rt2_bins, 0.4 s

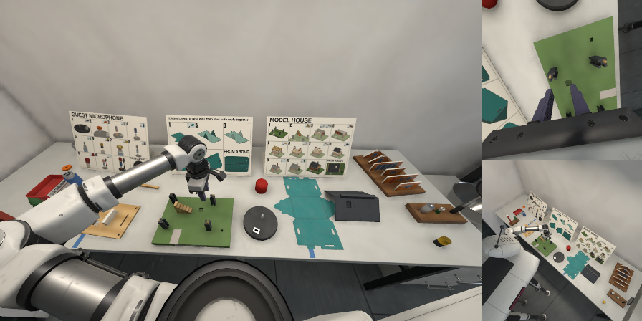R 628 45 125, 0 0 -100, -95 30 0, 33. Base. Camera 251 -17 651, 70 -15 -70, -21 -98 0

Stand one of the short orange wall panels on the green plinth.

0 128 128 128 128 128 128 180 120 74 119
